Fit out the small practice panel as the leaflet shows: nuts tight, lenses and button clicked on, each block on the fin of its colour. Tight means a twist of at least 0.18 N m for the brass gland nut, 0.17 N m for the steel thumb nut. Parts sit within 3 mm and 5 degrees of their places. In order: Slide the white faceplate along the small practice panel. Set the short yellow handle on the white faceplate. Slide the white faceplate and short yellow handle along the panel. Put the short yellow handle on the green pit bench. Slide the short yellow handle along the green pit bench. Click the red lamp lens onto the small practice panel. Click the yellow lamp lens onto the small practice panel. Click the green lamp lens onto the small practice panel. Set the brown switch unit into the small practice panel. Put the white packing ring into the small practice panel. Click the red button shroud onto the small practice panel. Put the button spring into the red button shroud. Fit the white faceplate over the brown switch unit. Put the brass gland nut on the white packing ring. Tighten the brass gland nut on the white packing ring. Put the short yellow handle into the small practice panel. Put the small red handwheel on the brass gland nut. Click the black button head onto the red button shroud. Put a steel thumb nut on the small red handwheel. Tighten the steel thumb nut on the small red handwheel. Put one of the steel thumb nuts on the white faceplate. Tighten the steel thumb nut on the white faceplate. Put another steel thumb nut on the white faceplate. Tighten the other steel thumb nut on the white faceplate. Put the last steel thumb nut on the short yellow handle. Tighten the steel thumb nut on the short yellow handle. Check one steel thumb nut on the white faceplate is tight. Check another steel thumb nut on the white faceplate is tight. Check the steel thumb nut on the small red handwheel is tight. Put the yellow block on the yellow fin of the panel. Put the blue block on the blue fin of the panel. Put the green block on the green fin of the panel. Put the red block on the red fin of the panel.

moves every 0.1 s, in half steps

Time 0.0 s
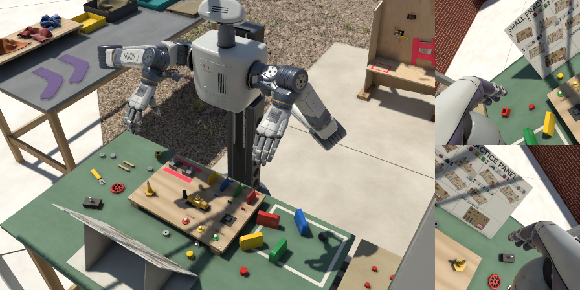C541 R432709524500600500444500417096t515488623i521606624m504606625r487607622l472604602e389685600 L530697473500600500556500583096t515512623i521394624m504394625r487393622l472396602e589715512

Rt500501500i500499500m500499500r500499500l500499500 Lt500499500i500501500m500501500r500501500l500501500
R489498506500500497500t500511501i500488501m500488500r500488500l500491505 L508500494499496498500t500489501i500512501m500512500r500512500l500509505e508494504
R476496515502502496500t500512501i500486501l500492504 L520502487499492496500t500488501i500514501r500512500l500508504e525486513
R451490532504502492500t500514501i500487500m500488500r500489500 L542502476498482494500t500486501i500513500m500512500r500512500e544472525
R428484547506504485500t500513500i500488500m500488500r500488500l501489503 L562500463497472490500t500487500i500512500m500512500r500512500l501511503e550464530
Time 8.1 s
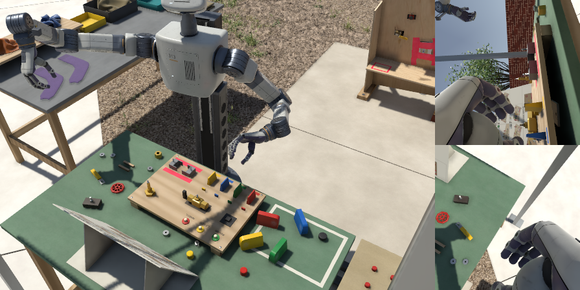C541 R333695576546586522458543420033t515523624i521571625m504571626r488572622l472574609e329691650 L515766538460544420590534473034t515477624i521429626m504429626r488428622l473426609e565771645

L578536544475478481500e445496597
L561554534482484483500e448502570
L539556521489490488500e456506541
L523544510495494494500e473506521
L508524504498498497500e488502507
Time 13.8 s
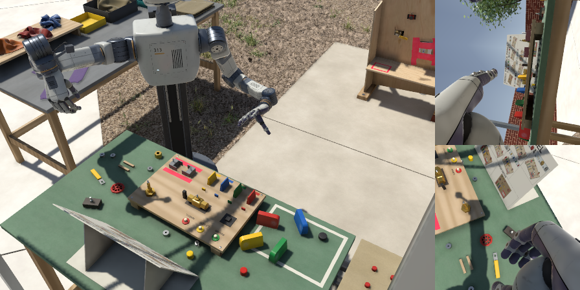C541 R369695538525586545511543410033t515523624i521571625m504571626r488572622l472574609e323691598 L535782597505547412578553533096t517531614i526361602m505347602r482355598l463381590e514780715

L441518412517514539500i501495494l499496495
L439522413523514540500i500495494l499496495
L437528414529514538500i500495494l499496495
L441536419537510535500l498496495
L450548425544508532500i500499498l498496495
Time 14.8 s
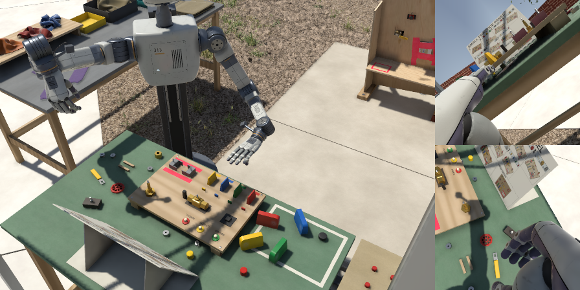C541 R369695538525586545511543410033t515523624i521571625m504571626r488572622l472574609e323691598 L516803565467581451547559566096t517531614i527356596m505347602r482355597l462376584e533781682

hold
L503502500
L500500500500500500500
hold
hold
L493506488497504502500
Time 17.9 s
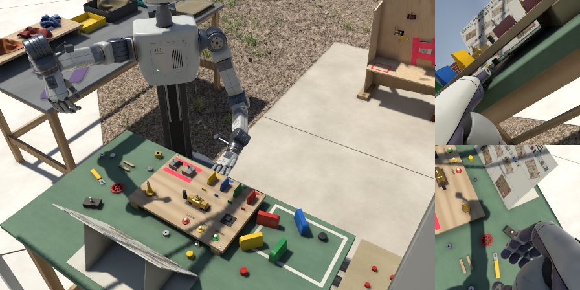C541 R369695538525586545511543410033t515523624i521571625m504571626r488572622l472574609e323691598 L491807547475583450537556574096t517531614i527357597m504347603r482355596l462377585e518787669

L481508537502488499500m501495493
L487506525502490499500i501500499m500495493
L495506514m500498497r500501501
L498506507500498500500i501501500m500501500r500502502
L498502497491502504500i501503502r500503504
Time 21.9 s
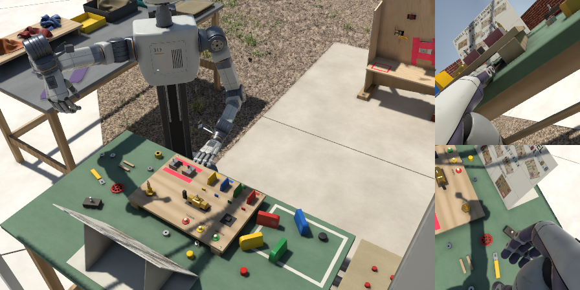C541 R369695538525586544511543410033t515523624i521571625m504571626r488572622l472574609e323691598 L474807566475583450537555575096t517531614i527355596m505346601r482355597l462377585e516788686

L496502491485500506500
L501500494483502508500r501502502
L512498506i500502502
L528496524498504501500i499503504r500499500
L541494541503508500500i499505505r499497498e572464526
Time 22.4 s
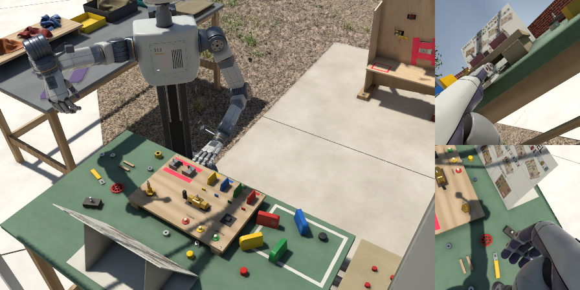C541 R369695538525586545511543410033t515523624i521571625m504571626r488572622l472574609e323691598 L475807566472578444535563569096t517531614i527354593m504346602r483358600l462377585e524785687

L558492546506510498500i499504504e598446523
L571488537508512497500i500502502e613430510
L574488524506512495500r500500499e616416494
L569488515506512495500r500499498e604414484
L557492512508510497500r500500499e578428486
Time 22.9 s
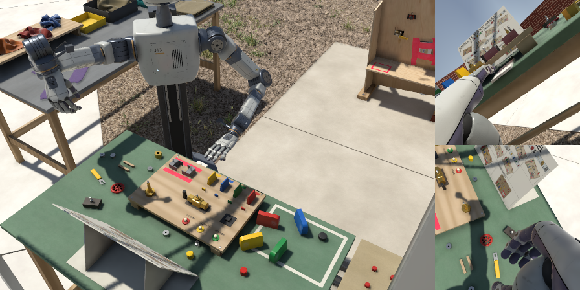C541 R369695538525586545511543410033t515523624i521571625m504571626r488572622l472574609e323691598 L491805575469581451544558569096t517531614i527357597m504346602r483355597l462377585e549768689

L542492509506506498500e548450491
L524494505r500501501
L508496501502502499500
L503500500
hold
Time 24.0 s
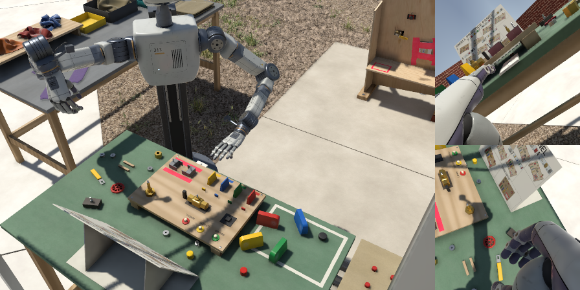C541 R371695538527585545515542411033t515523624i521571625m504571626r488572622l472574609e323691598 L498804576469583454547555569096t517531614i527357597m504346602r483355597l462377585e556761688

R531508504499490483500
R539508505500490477500
R546506508499488473500e490516507
R552504513500486467500e487516510
R557500519499486463500e488520507
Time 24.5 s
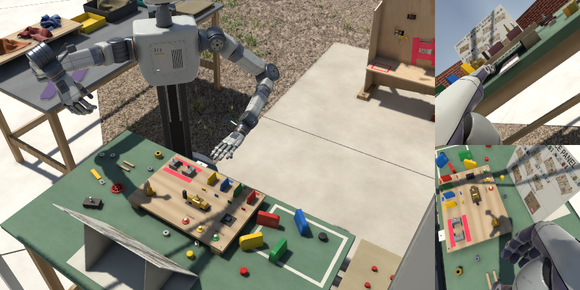C541 R383696541540578548533537413033t515523624i521571625m504571626r488572622l472574609e322695598 L498804576469583454547555569096t517531614i527357597m504346602r483355597l462377585e556762688

R563496523503486458500e486528511
R565492526504486452500e484528512
R565482529507488447500
R561472534510490444500
R557464535515494441500e484534515
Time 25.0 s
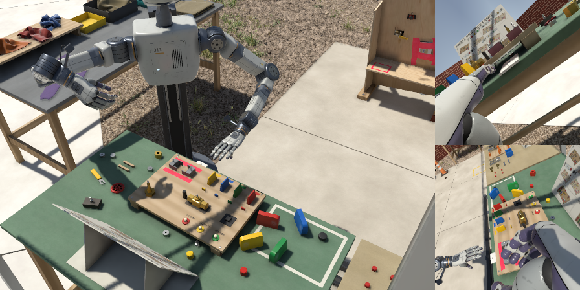C541 R399691548563553557554522419033t515523624i521571625m504571626r488572622l472574609e318702600 L497804576469583454547555569096t517531614i527357597m504346602r483355597l462377585e556761688

R551454534520496437500e482534519
R540440530526504432500e478530524
R526426515540512430500e476528528
R507410492557522429500
R485400471573526427500
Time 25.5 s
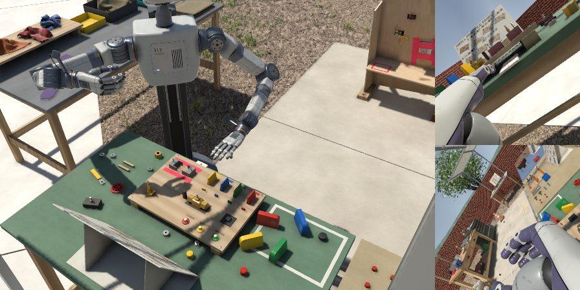C541 R407671551582491556557515419033t515523624i521571625m504571626r488572622l472574609e313709606 L497804576469583454547555569096t517531614i527357597m504346602r483355597l462377585e556762688

R464402452584526426500
R445418434592526425500
R430440420599524425500e477512535
R419468413603520427500e478508534
R411498409607518426500e480504533
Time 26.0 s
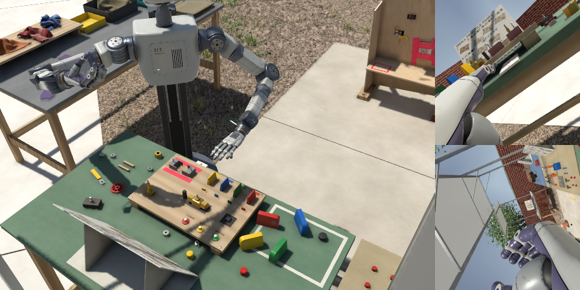C541 R391653532558418499559542431033t515523624i521571625m504571626r488572622l472574609e309713613 L497804576469583454547555569096t517531614i527357597m504346602r483355597l462377585e556761688

R408532409610518427500e479506536
R410568415611518428500
R416602429612518430500
R426630448614520431500e484498532
R434636470609520435500e488500527
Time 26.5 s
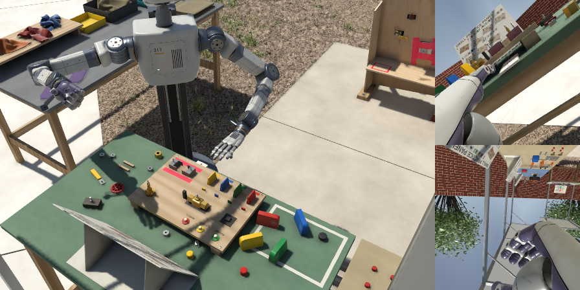C541 R367676511502442419581548467033t515523624i521571625m504571626r488572622l472574609e304713622 L497804576469583454547555569096t517531614i527357597m504346602r483355597l462377585e556761688

R440604488594520439500e492502519
R443550498575516443500e498500507
R449508506560512447500e500500500
R462488516551504451500e502498496
R477482525546498455500e500494497
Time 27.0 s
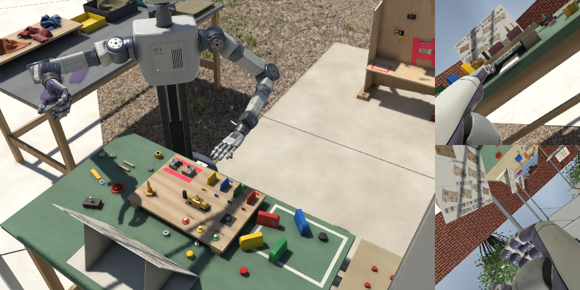C541 R354687511480501402596522481033t515523624i521571625m504571626r488572622l472574609e303713624 L497804576469583454547555569096t517531614i527357597m504346602r483355597l462377585e556761688

R489484536545492456500e500498500
R500498540547486462500e502502496
R509546536551478478500e506514491
R512608526557472499500e511524482
R514656522558468516500e513532480
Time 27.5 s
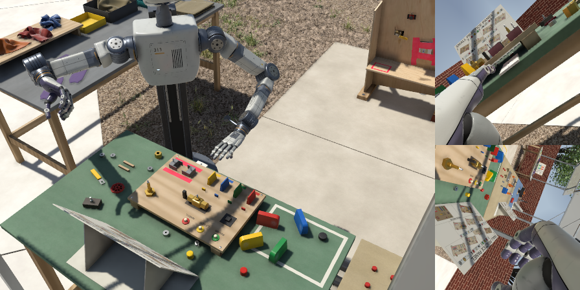C541 R356700520498546411600508502033t515523624i521571625m504571626r488572622l472574609e303715623 L497804576469583454547555569096t517531614i527357597m504346602r483355597l462377585e556761688

R513668528554464522500e514538482
R512658539549460518500e514540485
R509638548542460513500e513538488
R507616552537462509500e511534492
R507600552535464506500e511532494
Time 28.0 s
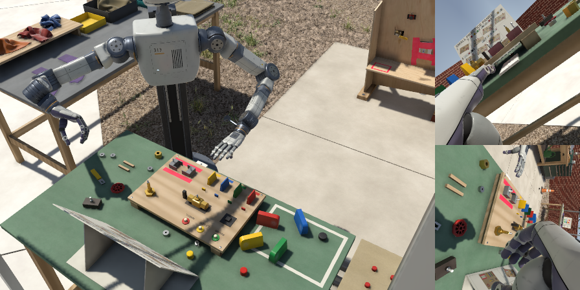C541 R359736531516575436591513539033t515523624i521571625m504571626r488572622l472574609e306724620 L497804576469583454547555569096t517531614i527357597m504346602r483355597l462377585e556761688

R507586552531464501500e511530494
R505570549527468499500e511528494
R503556543522474499500e507524500
R502544536516480498500
R502532529513484498500
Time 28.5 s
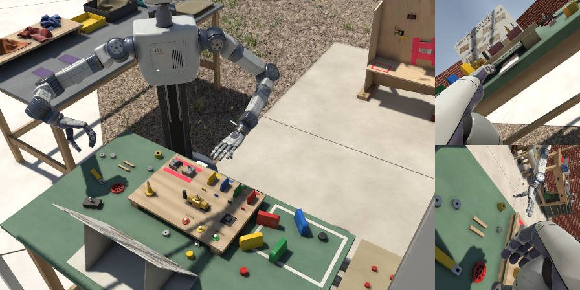C541 R361752543530585457579503561033t515523624i521571625m504571626r488572622l472574609e308730620 L497804576469583454547555569096t517531614i527357597m504346602r483355597l462377585e556761688

R500522520509488498500
R500514513507492500500
R501506504503496500500
hold
hold
hold
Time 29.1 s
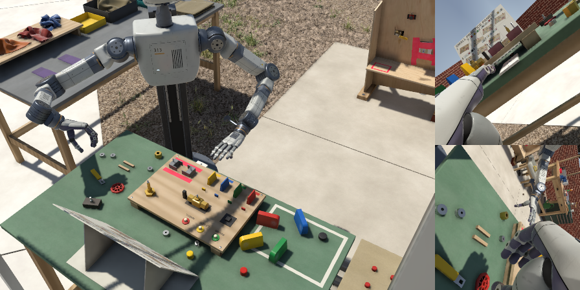C541 R361754545532587462576500565033t515523624i521571625m504571626r488572622l472574609e308731620 L497804576469583454547555569096t517531614i527357597m504346602r483355597l462377585e556761688

Rt500499500i500502500
Rt500492501i499510502m500493497r500496498l500499500
Rt499481502i497521502m501478479r501482488l503487497
Rt500472500i495527499m502475463r502469467l506470482
Rt500473497i495524496m501483458r502475457l506468464
Rm501494472r502488463l503480459
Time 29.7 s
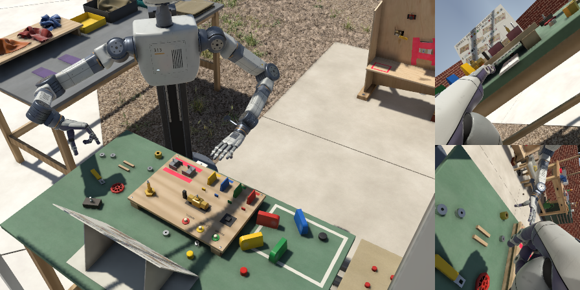C541 R361754545532587462576500565062t515495625i516600625m506545589r489541589l478544590e308731620 L497804576469583454547555569096t517531614i527357597m504346602r483355597l462377585e556761688

Rt500492498m501498489
Rm500499495
Rm500500497r500501495l501500495
Rl500501496
R500506500t500508502i500485502 L503500498
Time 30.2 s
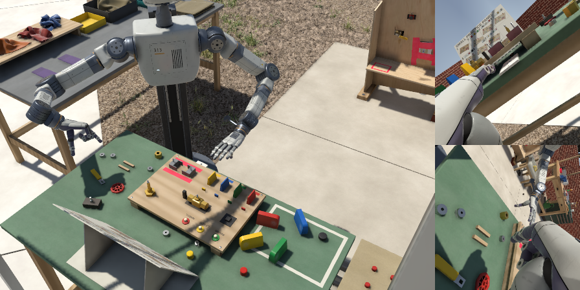C541 R361754545532587462576500565072t515487623i515606623m506544574r490540567l479538561e308731620 L497804576469583454547555569096t517531614i527357597m504346602r483355597l462377585e556761688

R500520500t500512502i500482502 L514500492
R498542501t500511501i500484501 L531500484
R498572501t500511500i500488500 L552502473
R497594500t500509500i500488500 L569502465
R497600500t500511500i500488500 L574504462
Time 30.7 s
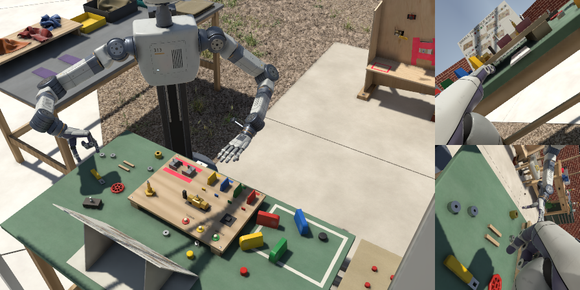C541 R361767545532587462576500565043t515504625i515581625m506544574r490540567l479539560e309735622 L507804571469583454547555569096t517531614i527357597m504346602r483355597l462377585e555763686

R497590500t500510500i500489500 L565504466
R500564500t500509500i500495500 L546504475
R500540500t500509500i500496500 L529502485
R500516500t500509500 L515500494500498500500
Rt501504499i501492499r500500499
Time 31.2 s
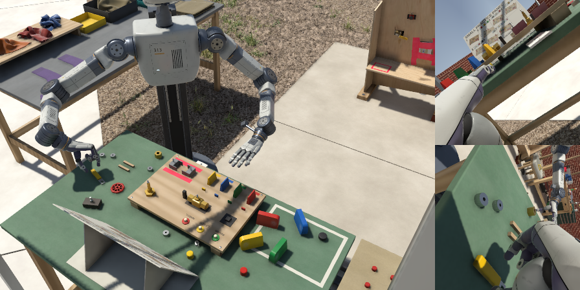C541 R361782545532587462576500565024t515519625i515571626m506543574r490540567l479539560e310740623 L517805566469583454547555569096t517531614i527357597m504346602r483355597l462377585e553766683

Rt500501500i500499500
Rt500508499i500493499
R500500500t499502500i499503500
R502508499500502500500t500502500
R506518498
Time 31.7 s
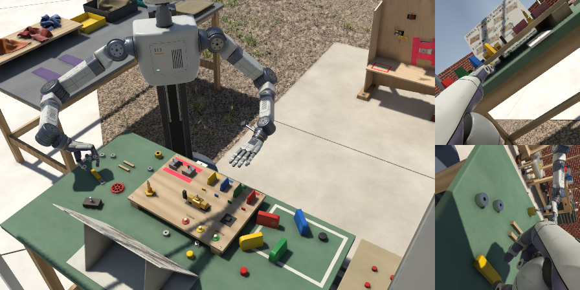C541 R361782545532587462577500564017t515524624i515569625m506544574r490540566l479539560e310740623 L517805566469583454546555569096t517531614i527357597m504346602r483355597l462377585e553765683

R506528498502502499500
R503532498
R500528497
R502522499
R502512499
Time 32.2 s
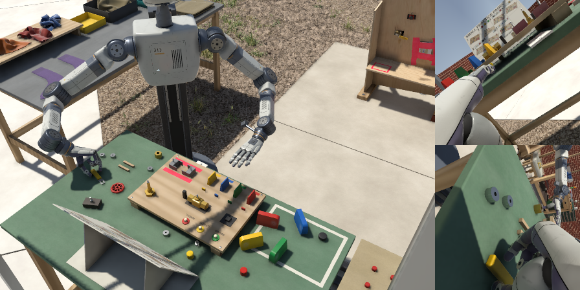C541 R362789545532587462577499564018t515524624i515570625m506544574r490540566l479539560e312743623 L517805566469583454546555569096t517531614i527357597m504346602r483355597l462377585e553765683

hold
hold
Rt500502500i500499500
Rt500505500i500496500
R500502500
Rt501505500i500496500
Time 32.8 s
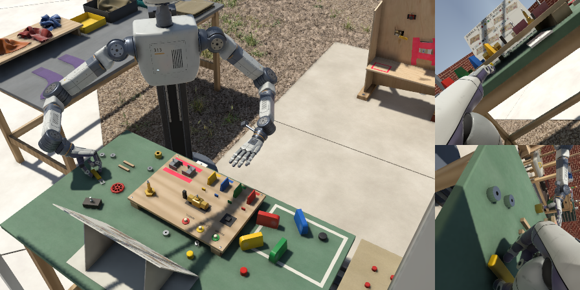C541 R362789545532587462577499564013t514527624i515568625m506543574r490540566l479539560e312743623 L517805566469583454546555569096t517531614i527357597m504346602r483355597l462377585e553765683

Rt501505500i500495500
Rt501505500
Rt501505500i500495500
Rt501505500i501495500
Rt501505500i501494500
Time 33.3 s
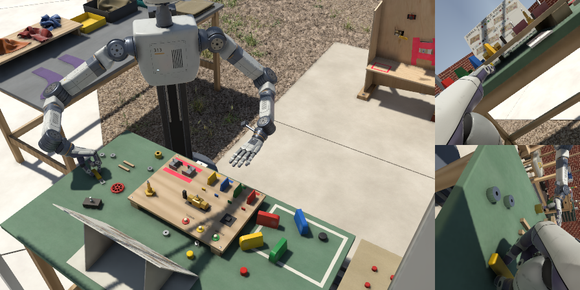C541 R362789545532587462577499564006t514532625i515563626m506543574r490540566l479539560e312743623 L517805566469583454546555569096t517531614i527357597m504346602r483355597l462377585e553765683

R500498500t501502499i500497499
R499492498t501509497i501490497m500500499r500500499l500500499
R500482497t502517494i503484494m500500497r500500497l501500497
R502468499t501514496i502487496
R501456502t501509497i501492497m500500497r500500497l501501497 L500500500
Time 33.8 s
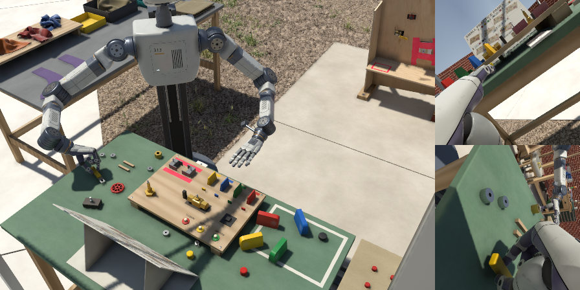C541 R362785545532587462577499564004t515533624i516561625m506544572r491540563l479539557e311742623 L517805566469583454546555569096t517531614i527357597m504346602r483355597l462377585e553766683

R500446503m500500497r500500497l501500498
R498458501m500500497l500500498
R500480500m500500497r500500497l500500498
hold
Rm500500497r499500497l500501498
R500500500
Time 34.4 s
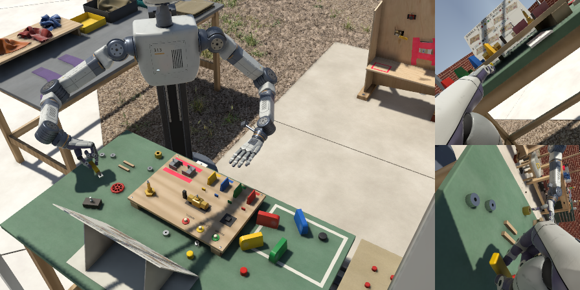C541 R362778545532587462577499564005t515533624i515562625m506544567r490540559l479540553e310739623 L517805566469583454546555569096t517531614i527357597m504346602r483355597l462377585e553766683

R500494500m500500497r500501498l500501498
R501478502
R508456501500504500500t501509498m500501498
R532436506500510500500m500501498r499501499l500501499e488474501
R561428511500518500500
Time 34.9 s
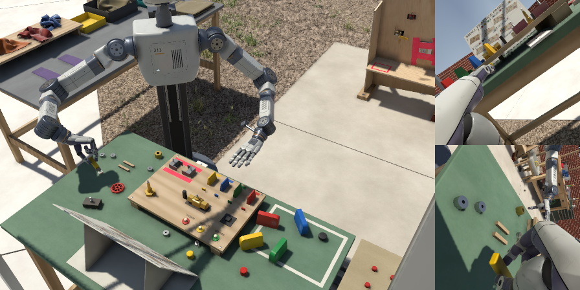C541 R364771545531587461579499561005t515533624i515562625m506545563r490541557l478541551e309737622 L517805566469583454546555569096t517531614i527357597m504346602r483355597l462377585e553766683

R587436519500526500500
R605454523500530500500t501510497i502490497r500502499
R615468523499532498500t501513496i502488496
R617478522499534498500t501515495i502486495
R618484523499534498500t501516495i502484495
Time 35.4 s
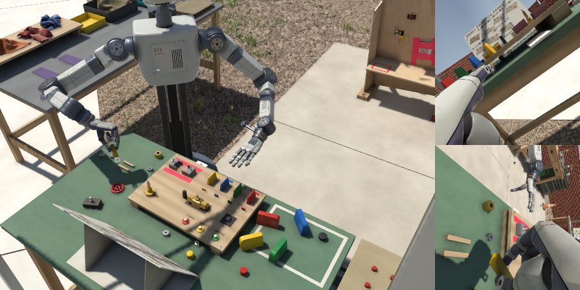C541 R389760550520587455592500540005t514534624i515561625m506545563r490543555l478542551e310736621 L517805566469583454546555569096t517531614i527357597m504346602r483355597l462377585e553766683

R617488524499534498500t502518494i503482494
R615492526499534498500t502519493i503481493
R619496525500536500500
R621498524500536500500
R621498521499534498500t503519493
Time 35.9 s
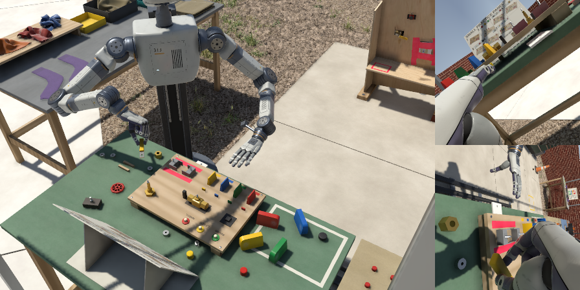C541 R417758556505587451599500511004t514534624i515561625m506545562r490543555l478542551e324745607 L517805566469583454546555569096t517531614i527357597m504346602r483355597l462377585e553765683

R617500522499534498500
R615504523499536498500t502517494i503483494
R614508524500536500500t502519493i503481493
R614512524500534500500
R617518524500534500500
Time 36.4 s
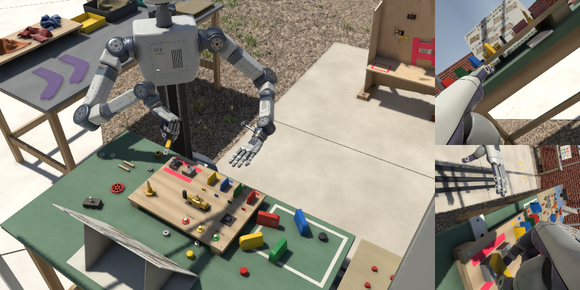C541 R445759561491587451598500481004t514534624i515561625m506545562r490543555l478542551e355755593 L517805566469583454546555569096t517531614i527357597m504346602r483355597l462377585e553765683

R615522523500534500500
R613528523498534501500
R607534522498532501500
R602550518498530501500
R591562514499528498500
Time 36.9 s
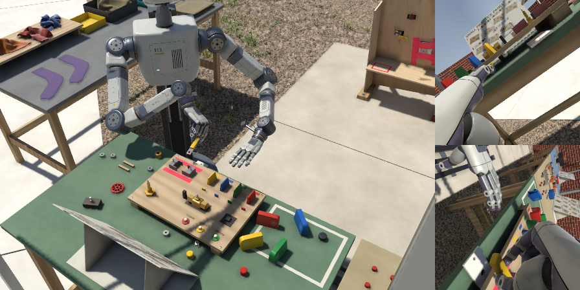C541 R472767567477587455589500455004t514534624i515561625m506545562r490543555l478542551e388759592 L517805566469583454546555569096t517531614i527357597m504346602r483355597l462377585e553765683

R566580508499520498500
R539582505500512500500
R514566502
R504544502
R498520501t502518493
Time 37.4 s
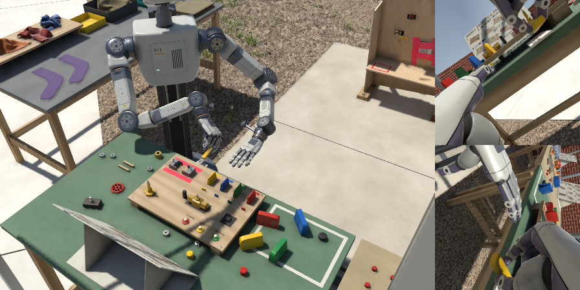C541 R482783568472586458584500445004t514534624i515561625m506545562r490543555l478542551e396765598 L517805566469583454546555569096t517531614i527357597m504346602r483355597l462377585e553765683

Rt502512496i502487496
Rt501508498i501491498
hold
hold
R498504497498500501500
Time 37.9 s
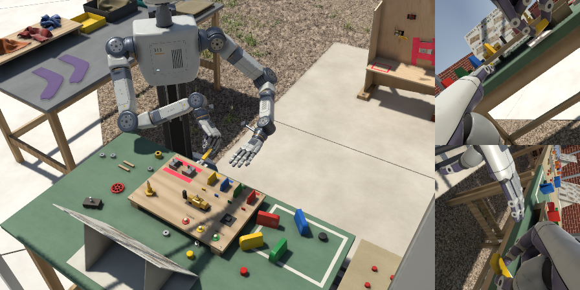C541 R481784568473587458584500446005t514533624i515562626m506545562r490543555l478542551e396765598 L517805566469583454546555569096t517531614i527357597m504346602r483355597l462377585e553766683

R494510492494498502500
R487512482492498503500
R478512471494498505500
R475506464495498504500
R474504459
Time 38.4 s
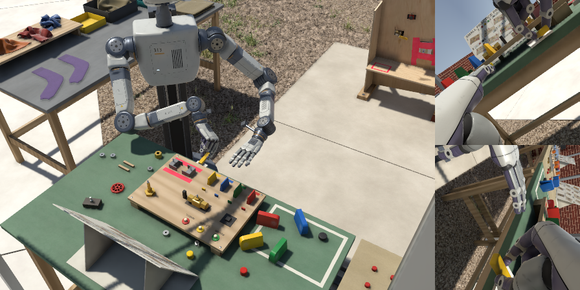C541 R478786563471584454585500447005t514533624i515562626m506545562r490543555l478542551e391765597 L517805566469583454546555569096t517531614i527357597m504346602r483355597l462377585e553766683

R472500456
R470500457
R473500461
R475500464
R481502472
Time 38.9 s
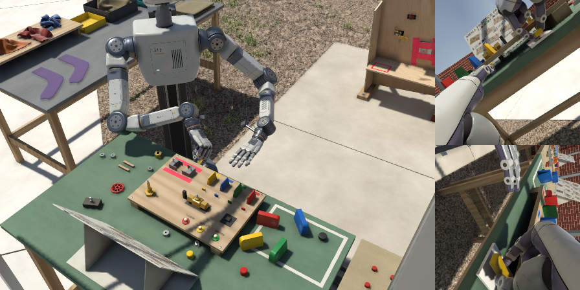C541 R471786553471583453585500447005t514533624i515562626m506545562r490543555l478542551e385763595 L517805566469583454546555569096t517531614i527357597m504346602r483355597l462377585e553766683

R485504481498500501500
R494504492
R498504497
R500506500
R500504500498500501500
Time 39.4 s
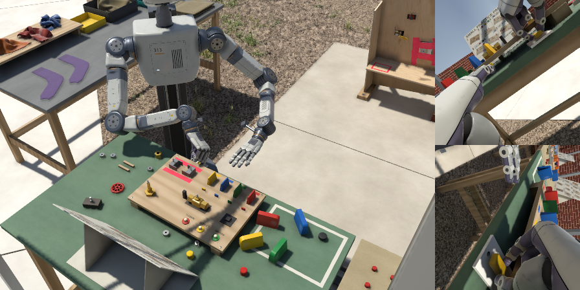C541 R469787550471583453585500447005t514533624i515562626m506545562r490543555l478542551e383763594 L517805566469583454546555569096t517531614i527357597m504346602r483355597l462377585e553766683

R501502502
hold
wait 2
Rt501506498i501494498
Rt500501500i500499500
Rt500498500i500502500
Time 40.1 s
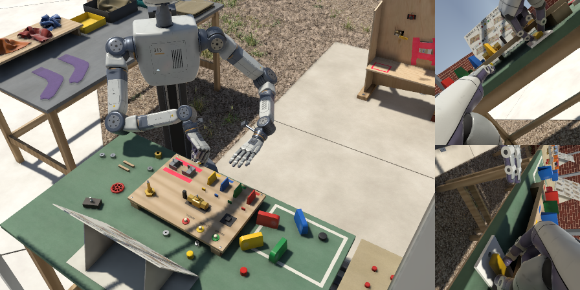C541 R469787551470582452585500447006t514533624i515562626m506545562r490543555l478542551e383763595 L517805566469583454546555569096t517531614i527357597m504346602r483355597l462377585e553766683

Rt500496500i500504500
Rt500494500i499506500m500500501r500499501l500500501
Rt501493500i500506500m500499505r500498504l500498504
Rm500499504r500497505l500499503
Rm500499507r500499506l501498505
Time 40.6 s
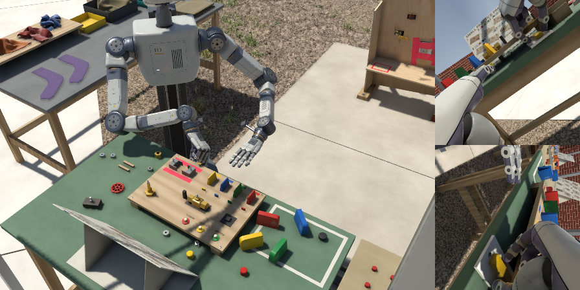C541 R469787551470583452585500447017t515525625i515569626m506544566r490541559l478540554e383763595 L517805566469583454546555569096t517531614i527357597m504346602r483355597l462377585e553766683

Rl500500503
Rm500501504r500500502l500500503
Rm500500502r500500502l500500502
R500498500m500500502r500500502
R501498502500502500500m500500502r500500502
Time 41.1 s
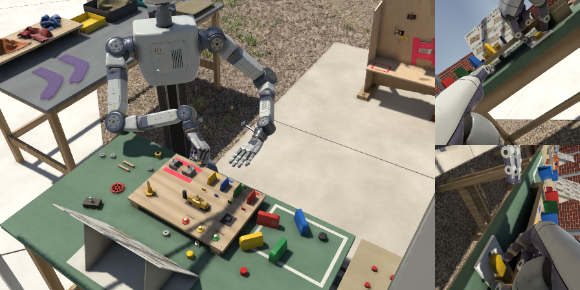C541 R469787551470583452585500447018t515524624i515570626m507543572r490541564l478540558e383763594 L517805566469583454546555569096t517531614i527357597m504346602r483355597l462377585e553766683

R505500506502502499500m500500502r500500502l501500501
R508502511503502498500
R513502518503504498500
R515502519503506498500l500499501e517500502
R515502516503504498500
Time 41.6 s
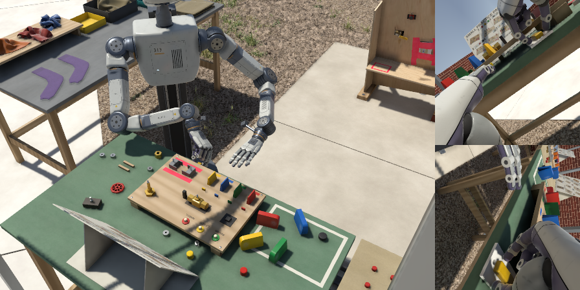C541 R472788554470584455583500444018t515524624i515570626m507543574r490540566l479539560e386764595 L517805566469583454546555569096t517531614i527357597m504346602r483355597l462377585e553765683

R510502510503502498500
Ri500499500
Ri500499499
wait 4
R498502497t500505500i500497500
R495502496
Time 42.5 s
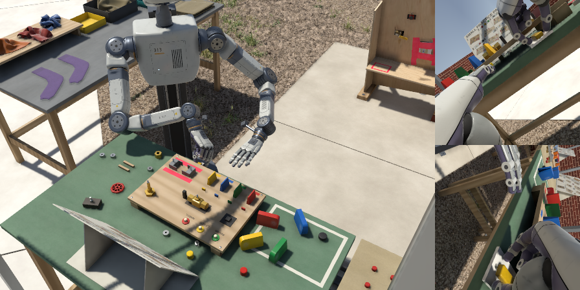C541 R473788555471585456583500444016t515525625i515569625m507543574r490540566l478539560e387764596 L517805566469583454546555569096t517531614i527357597m504346602r483355597l462377585e553765683

Rt500501500
Ri500496500
hold
Ri500496501
R498502497i501496500
R495502494i501494500
